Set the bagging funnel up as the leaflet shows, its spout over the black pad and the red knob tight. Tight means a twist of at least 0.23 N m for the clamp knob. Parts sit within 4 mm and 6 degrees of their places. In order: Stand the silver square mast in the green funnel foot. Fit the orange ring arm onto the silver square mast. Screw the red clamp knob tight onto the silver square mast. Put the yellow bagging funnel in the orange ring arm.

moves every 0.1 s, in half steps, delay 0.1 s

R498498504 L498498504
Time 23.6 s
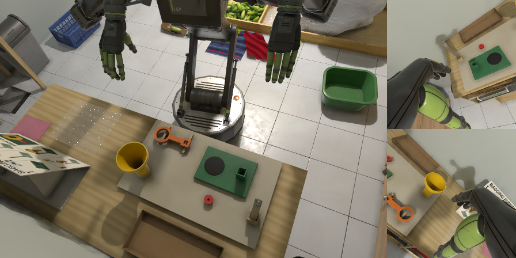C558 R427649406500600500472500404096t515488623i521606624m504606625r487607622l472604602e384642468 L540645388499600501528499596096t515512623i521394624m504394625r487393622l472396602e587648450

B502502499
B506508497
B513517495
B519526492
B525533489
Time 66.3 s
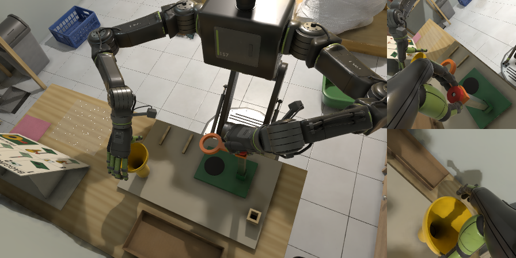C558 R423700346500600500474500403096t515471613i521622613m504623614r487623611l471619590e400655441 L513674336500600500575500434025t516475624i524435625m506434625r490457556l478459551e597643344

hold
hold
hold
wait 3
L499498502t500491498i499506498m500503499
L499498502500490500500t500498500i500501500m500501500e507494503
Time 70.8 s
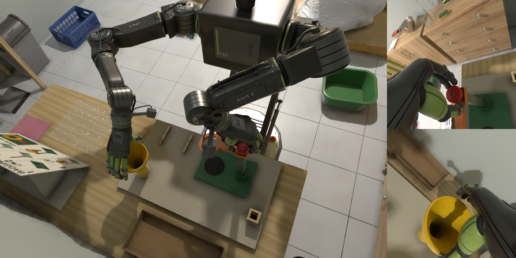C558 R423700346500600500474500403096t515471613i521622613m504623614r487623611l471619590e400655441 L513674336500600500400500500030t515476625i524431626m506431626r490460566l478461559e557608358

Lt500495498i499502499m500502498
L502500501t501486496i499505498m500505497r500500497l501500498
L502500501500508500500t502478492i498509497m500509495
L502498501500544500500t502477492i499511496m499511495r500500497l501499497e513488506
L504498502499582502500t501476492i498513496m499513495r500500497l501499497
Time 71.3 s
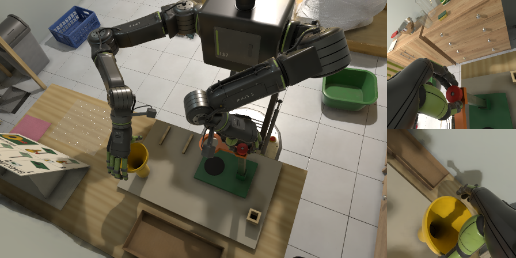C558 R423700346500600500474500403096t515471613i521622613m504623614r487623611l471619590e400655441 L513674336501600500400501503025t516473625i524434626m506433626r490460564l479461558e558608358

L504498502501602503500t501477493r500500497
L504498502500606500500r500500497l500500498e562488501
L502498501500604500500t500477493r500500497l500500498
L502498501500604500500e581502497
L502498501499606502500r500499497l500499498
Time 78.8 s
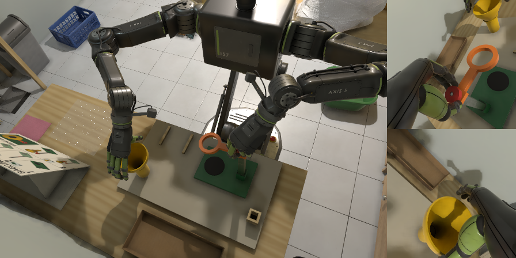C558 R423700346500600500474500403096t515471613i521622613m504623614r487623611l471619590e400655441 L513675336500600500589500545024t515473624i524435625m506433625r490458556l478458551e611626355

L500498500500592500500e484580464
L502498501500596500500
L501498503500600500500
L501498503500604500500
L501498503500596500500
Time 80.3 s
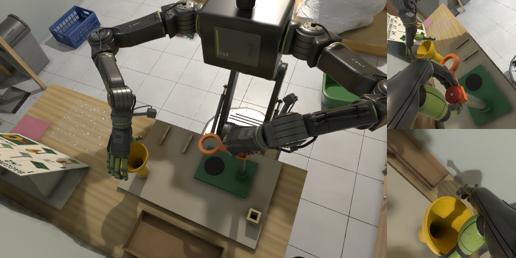C558 R423700346500600500474500403096t515471613i521622613m504623614r487623611l471619590e400654441 L513675335501600500594499466030t515476624i524433625m507431626r490458556l478458551e603642346

L501498503499404502500t500509500i500489500m500491500r500501506l501502505e537464529
L499498502501406503500t500506500i500494500m500495500l500502504
L499498502501408503500t500501500l501502504
L499498502500408500500r500500502l501502503e484456506
L499498502500406500500r500500502l501501503
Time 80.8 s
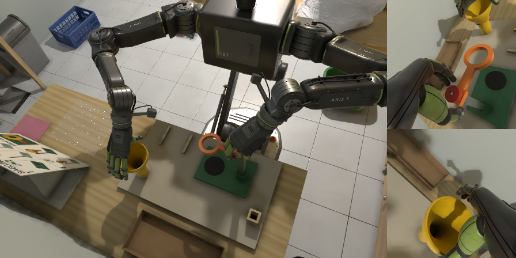C558 R423700346500600500474500403096t515471613i521622613m504623614r487623611l471619590e400655441 L513675335500600500587500550049t515485624i524422625m507421626r490459562l478461556e612633353

L499498502500400500500r500500502
L499498502500396500500r500500502e421440493
L500496500500396500500r500500502l500499501
L502496501501394498500e397442502
L502500501501392498500l500499501e392446508
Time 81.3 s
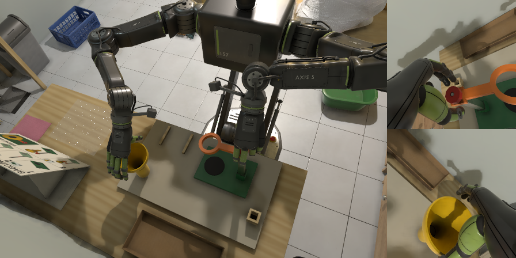C558 R423700346500600500474500403096t515471613i521622613m504623614r487623611l471619590e400654440 L513675335499600500512500599048t515485624i524422625m507421626r490460565l479461559e596619352

L502498501499392497500
L504498502501394498500e399468516
L503500504501394498500e406468526
L503498504501394498500e413472529
L503496504501394498500
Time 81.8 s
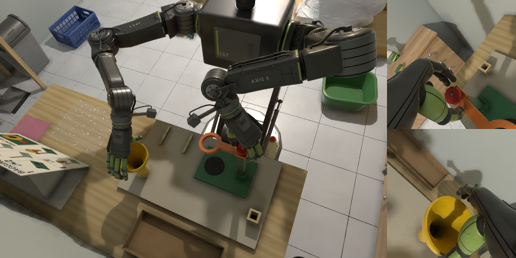C558 R423700346500600500474500403096t515471613i521622613m504623614r487623611l471619590e400655441 L513675335500600500424500565048t515485624i524422625m507421626r490459566l479461559e570608356

L502496501500396500500e442510501
L503500499500412500500
L504500500500454500500
hold
L503496504500498500500
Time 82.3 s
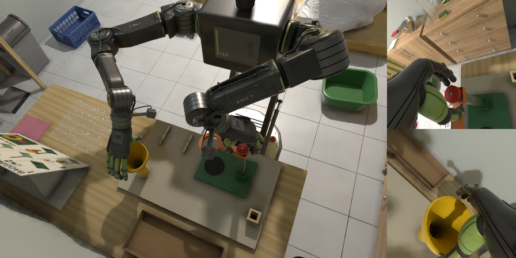C558 R423700346500600500474500403096t515471613i521622613m504623614r487623611l471619590e400654441 L513675335500600500400500500048t515485624i524422625m507421626r490459566l479461559e557608357

hold
L502498501
Lt500490500i499509500m500510500
L504500502502502501500t500488500i499512500m500513500
Lt500488500i500512500m500513500
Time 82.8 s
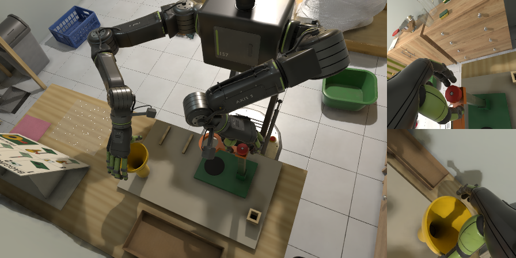C558 R423700346500600500474500403096t515471613i521622613m504623614r487623611l471619590e400654441 L513675335501600500400501500040t515481625i524426625m507426626r490459566l479461559e557609357

L504498502499502502500t500489500i500512500m500510500
Lt500498499i500499500m499504498
Lt501489496i499502498m499507496r500500498l500500498
L502500501500502500500t502480493i498506497m499511494r500500497
Lt502478493i499509497m499513495l501500497
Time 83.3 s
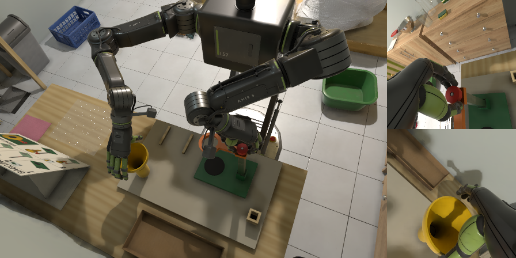C558 R423700346500600500474500403096t515471613i521622613m504623614r487623611l471619590e400654441 L513675335500600500400500501028t515475624i523433625m506430626r490459565l478461558e558608357

L501498503500518500500i499509498m500514495r500500497
L502498501499556502500t501479494m500515495r500500497l501499498e517484510
L504498502499588502500t500484496i499506499m500512496l501499498e531464524
L503498504500602500500t500485496m500510496r500500497l500499498
L503498504500606500500t500483495i499508498l500500498
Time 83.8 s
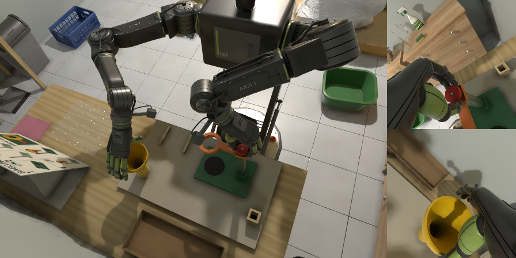C558 R423700346500600500474500403096t515471613i521622613m504623614r487623611l471619590e400655441 L513675335500600500411500546026t516474624i523433625m506433626r490459561l479460555e561605360

L502498501502606501500t500480494i499509497m500510496r500499497l500500498
L502498501502604501500t500479494i499511497l500499498
L502498501499604502500t500481495r500499498l500499498
L501498503499604502500t499484496i499508498m500509497r500499498e603532489
L500498504500606500500t498484495i498510497l500499499
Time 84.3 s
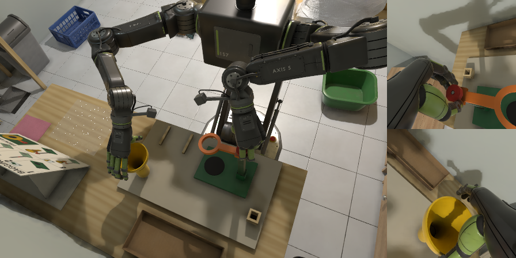C558 R423700346500600500474500403096t515471613i521622613m504623614r487623611l471619590e400655441 L513675335501600500488500599025t517473624i524432625m505433625r490459557l478459552e583606358

L497498505502606501500t497483495i498513496m501509497r500499499e598554494
L493498505501604503500t497483494i497515495r499499499
L489498508501594503500t497482495i497518495
L492498507499566502500t498483495m501504499
L497498507501540503500t503483495i498516496
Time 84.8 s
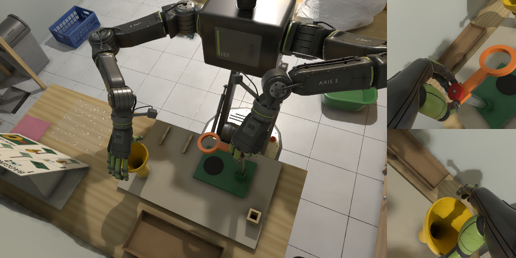C558 R424700346500600500474500403096t515471613i521622613m504623614r487623611l471619590e400655440 L514675335501600499570500571022t512471623i524432625m505437624r490457556l478458551e607619356

L499498506502530501500t506480494m501506498
L499498506502528501500t507480494e509510500
L497498505502528501500t507480494i497514496
L497498505503528499500
L497498505503532499500
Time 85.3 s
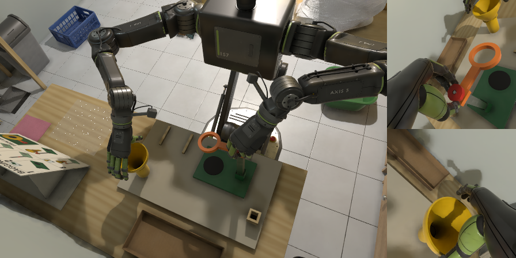C558 R424700346500600500474500403096t515471613i521622613m504623614r487623611l471619590e400654441 L514675335500600499588501548022t512472624i525433625m506437625r489457556l478458551e612625356

L497498505503552499500e501546480
L497498505501574498500t506479493i497515495m500504498e490574466
L500498504501590498500e474578461
L501498503503600499500
L502498505503606499500t504487496i498513496m500501500
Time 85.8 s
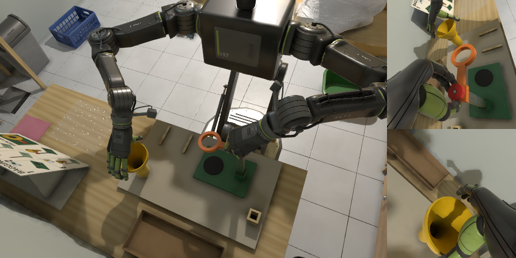C558 R423700346500600500474500403096t515471613i521622613m504623614r487623611l471619590e400655441 L513675335500600499599500488022t514471624i524432625m506437624r489457556l478458551e610638350

L502498505500606500500t503487497
L502498505500580500500t503485496i498515496m500503500
L504498506500538500500t503482495i498516495m500504499
L505498504t504479494i498517495m500505499
hold
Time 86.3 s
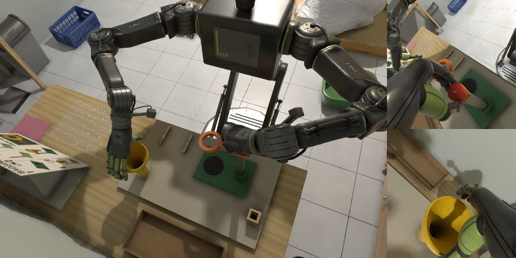C558 R423700346500600500474500403096t515471613i521622613m504623614r487623611l471619590e400655441 L513675336499600500572500430023t514472624i523432625m506437625r489457556l478458551e596644344

L505498503501500498500t504480494i498515495
L505498504t502490498i499507498m500502499
L505498507501496498500t500501500i500499500m500500499
L505498507498468499500t500503500i500498500m500497500e524488509
L505498507498428499500t501504500i500496500m500495500e556484522
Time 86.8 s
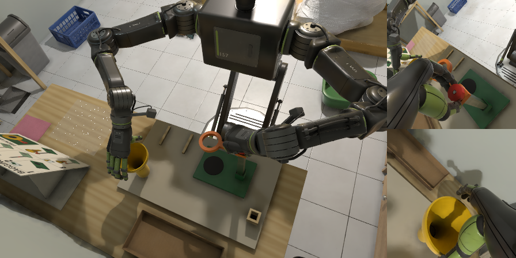C558 R423700346500600500474500403096t515471613i521622613m504623614r487623611l471619590e400655441 L513675336500600500574500433025t513474624i523431625m506436625r489457556l478458551e596644344

L505498504500404500500t502511500i500488500m500485500r500501502l500501502e566482529
L504500502500398500500t502512500i501492500m500484500r500501504l500501503
L500500500499398502500t501509500m500488500r501503505l501502506e545466531
L497498501499404502500t500502500m500497500r500501506l501501503
L497496501499408502500m500502500l501502504
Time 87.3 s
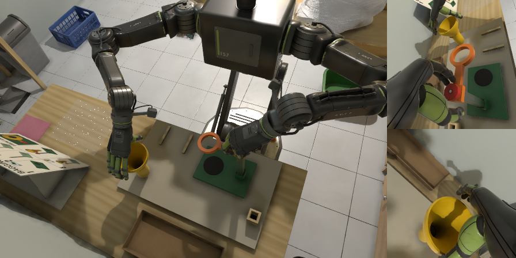C558 R424700346500600500474500403096t515471613i521622613m504623614r487623611l471619590e400655441 L514675336501600500599499513051t515486624i524422625m506419625r490460560l478460555e611638351

L499498502499408502500r500500504l501501503
L501498503499408502500e474454503
L501498503499404502500r500500502l500500502
L499498502500398500500
L499498502500394500500r500500501e410442492
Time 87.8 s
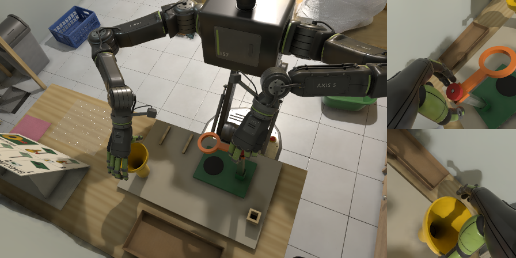C558 R423700346500600500474500403096t515471613i521622613m504623614r487623611l471619590e400654440 L514675336500600500555500584048t515485624i524422625m506421625r490460565l479461559e607627353

L500498500500394500500
L502498501501394498500e395442507
L502498501501394498500
L501496503501394498500e397460515
L503500504501394498500e400456527
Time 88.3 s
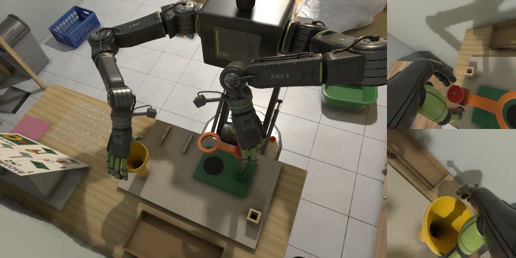C558 R423700346500600500474500403096t515471613i521622613m504623614r487623611l471619590e400655440 L513675336499600500462500592048t515485624i524422625m506422625r490460566l478461560e583613353

L503498504501394498500e409462532
L503498504501394498500e417474529
L504498502500396500500e431492518
L502496501500400500500
L502498501500434500500
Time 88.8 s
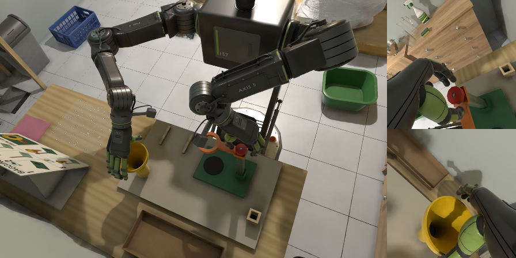C558 R423700346500600500474500403096t515471613i521622613m504623614r487623611l471619590e400655441 L513675336500600500401500511048t515485624i524422625m506422625r490460566l478461560e558606359

hold
hold
hold
hold
hold
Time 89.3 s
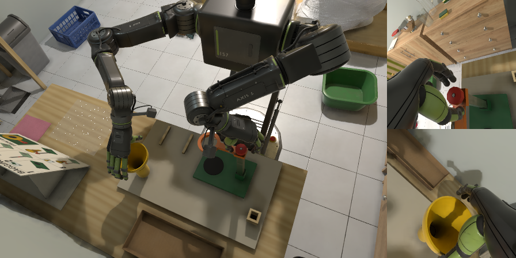C558 R423700346500600500474500403096t515471613i521622613m504623614r487623611l471619590e400655441 L513675336500600500400500500048t515485624i524422625m506422625r490460566l478461560e557607359

L499498497t500489500i500511500m500511500
L495498496t500488500i500512500m500512500
Lt500488500i500512500m500512500
Lt500489500i500512500m500512500
L502500501500502500500t500497499i499502499m500503499
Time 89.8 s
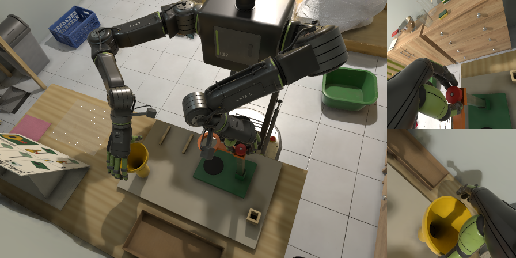C558 R423700346500600500474500403096t515471613i521622613m504623614r487623611l471619590e400655441 L512675335500600500400500501029t515476625i524433626m506431626r490460566l478461560e556607359

Lt501488497i499504498m500506497r500500498l500500498
Lt502479493i498507497m500509495r500500497l501500497
L502500501499508502500t502478493i498510497m500511495
L502500501499544502500t502477493i498512497m500514495r500500497l501499497
L504500502501582503500m500515495r500500497e534482508
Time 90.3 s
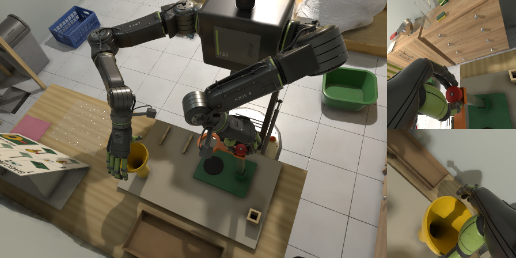C558 R423700346500600500474500403096t515471613i521622613m504623614r487623611l471619590e400655441 L512675335501600500400501508026t516474624i524434625m506431625r490460563l479461557e556607359

L504498502501600503500t501479494l500500498
L504498502500606500500m499512496r500500497l500500498
L502500501500606500500e572492497
L501500503499606502500t498479493m500510496r500499497l500499498
L501500503499604502500t496479493i499513496l500499498
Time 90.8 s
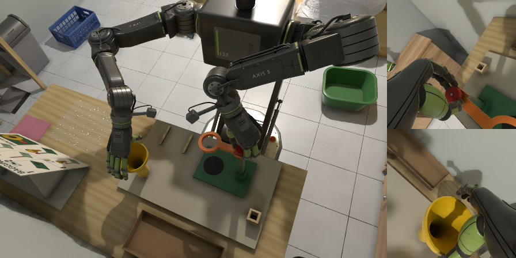C558 R423700346500600500474500403096t515471613i521622613m504623614r487623611l471619590e400655441 L512675335500600500447500585024t519473624i523434626m505434625r490460559l479460554e570603360

L501500503500604500500e600526490
L504500502500604500500t496480493i499510497m500511496r500499498l500499498
L503500504500604500500
L504500502502602501500e595558492
L502498501502600501500r499498499
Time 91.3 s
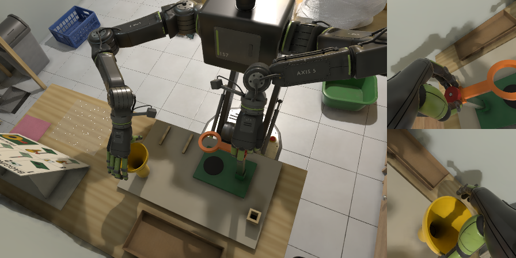C558 R423700346500600500474500403096t515471613i521622613m504623614r487623611l471619590e400655441 L512675336501600500540500592023t516473624i524437625m506433625r490459556l478459551e596612357

L502500501499596502500
L502500501499590502500
L503498499502588501500e525570481
L501498498502588501500e504584469
L501498498502592501500e485588462
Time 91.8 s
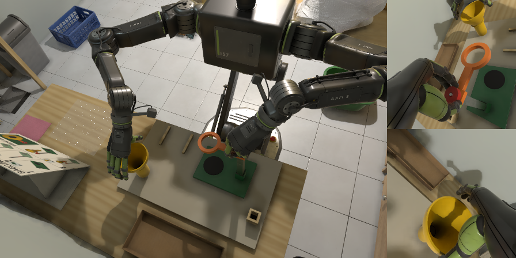C558 R423700346500600500474500403096t515471613i521622613m504623614r487623611l471619590e400655441 L512675335501600499595500530023t515473624i524437625m506433625r490457556l478458551e611628354

L503498499501598498500
L503498499501604498500
L500498500503606499500
L499498502504594500500
L499498502502554501500
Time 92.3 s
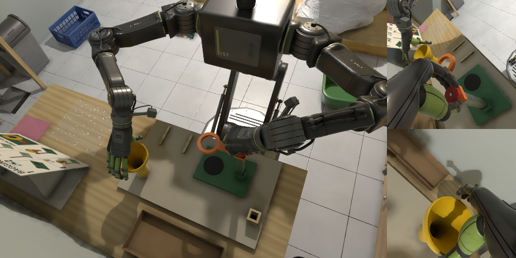C558 R423700346500600500474500403096t515471613i521622613m504623614r487623611l471619590e400655440 L513675335500600499582499442023t516473624i524437625m506433625r490457556l478458551e601643345

L499498502502518501500
hold
hold
L497498501501498498500t498486496i499506498m500508497
L497498501501490498500t500497500i500501500m500502500
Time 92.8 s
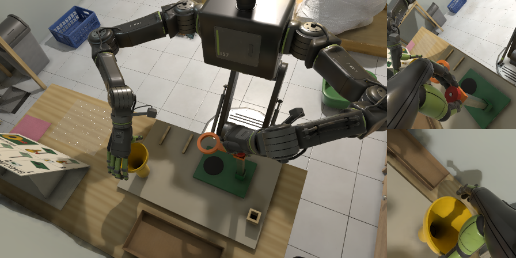C558 R423700346500600500474500403096t515471613i521622613m504623614r487623611l471619590e400655441 L513675335499600500572500431023t516473624i524437625m506433625r490457556l478458551e596644343

L497498501501454498500t500502500i500499500m500499500
L498498499501416498500t500503500i500496500m500497500e556484522
L500500500502400501500t499506500i500491500m500493500r500501501l500500501
L501498503501398503500t499511500i500486500m500488500r500502504l500501504
L500498504501402503500i499488500m500492500l501503504e538464527
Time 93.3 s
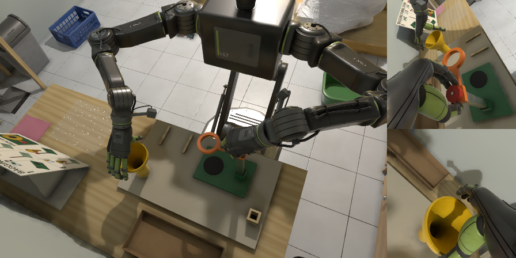C558 R423700346500600500474500403096t515471613i521622613m504623614r487623611l471619590e400655441 L512675335501600500599499483034t515478624i525430625m506428626r490458556l478458551e605642347

L500498504502406501500t500505500i499494500r500501507l500501504
L498498504500408500500r500501505l500500502
L499498502500408500500i500501500r500500504l500500502e482458505
L499498502500406500500r500500502
L499498502500400500500r500500502l501500502
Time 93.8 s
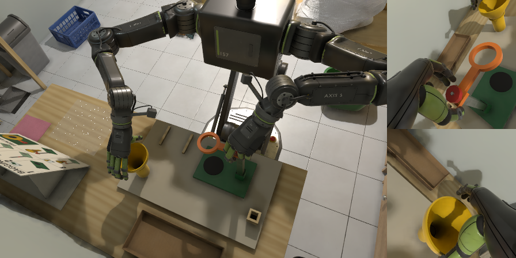C558 R423700346500600500474500403096t515471613i521622613m504623614r487623611l471619590e400655441 L512675335500600500577499564049t515485624i524421626m506421626r490459564l478460556e610632352

L500498500500396500500e423442494
L500496500500394500500l501500502
L502496501498394499500r500500501e397442502
L502498501501394498500e395450507
L502498501501392498500l500500501e395460510
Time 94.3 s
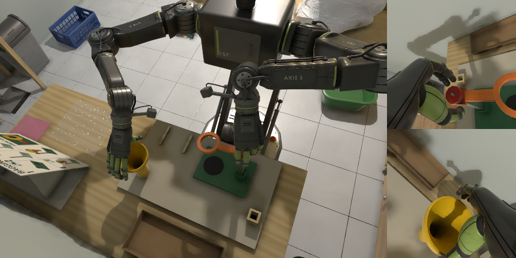C558 R423700346500600500474500403096t515471613i521622613m504623614r487623611l471619590e400655440 L512675335499600500492500600049t515485624i524421626m506421626r490460566l479461559e590618351

L501498503501394498500e398462518
L503500504501394498500e404458529
L503500504501394498500e410464534
L504498502501394498500e423484527
L502496501500396500500
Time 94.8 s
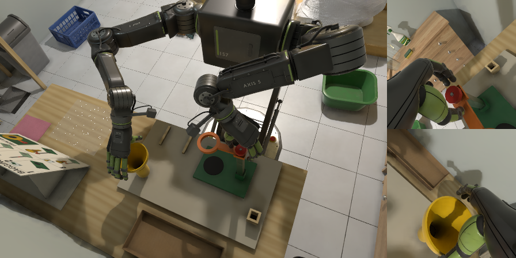C558 R423700346500600500474500403096t515471613i521622613m504623614r487623611l471619590e400655441 L512675335500600500408500540049t515485624i524421626m506421626r490460566l479461559e561606359

L502498501500412500500
L504498502500452500500
hold
L504498502
hold
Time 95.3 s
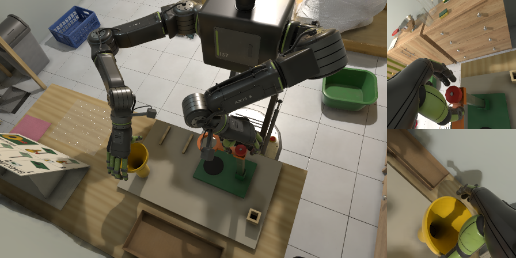C558 R423700346500600500474500403096t515471613i521622613m504623614r487623611l471619590e400655441 L512675335500600500400500500049t515485624i524421626m506421626r490460566l479461559e556609358

Lt500490500i500510500m500510500
Lt500488500i500512500m500513500
Lt500489500i500513500m500513500
L504498502500502500500t500490500i500513500m500513500
Lt500499500i500501500m500503499
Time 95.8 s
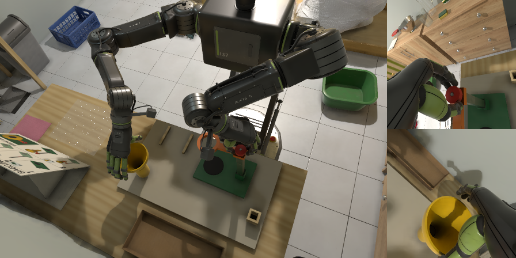C558 R423700346500600500474500403096t515471613i521622613m504623614r487623611l471619590e400655441 L512675335500600500400500500029t515476625i524434626m506431627r490460566l479461559e556609358

Lt500491497i499502498m500506496r500500498l500500499
Lt501481494i498504497m499509494r500500497l500500497
L502500501500502500500t501477493i498508497m499512495l501500497
L502498501500518500500t501480494r500500497
L502498501499556502500t501479494i499510497m500515495r500500497l501499498e519484507
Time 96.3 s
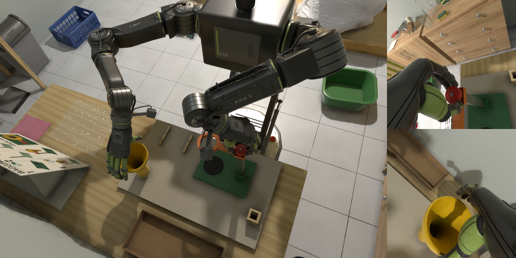C558 R423700346500600500474500403096t515471613i521622613m504623614r487623611l471619590e400655441 L512675335501600500400501503027t516474624i523435625m506430626r490460563l479460557e556609358

L504498502499590502500t501481495i499509498m500514495l501499498
L503498504499604502500t500485496i499507498m500511496r500500497l500500498
L504498502500604500500t500483495i499509498l500500498e566486501
L502498501500604500500t500480494i499510497m500510496r500499497l500500498
L502498501502606501500t500479494l500499498
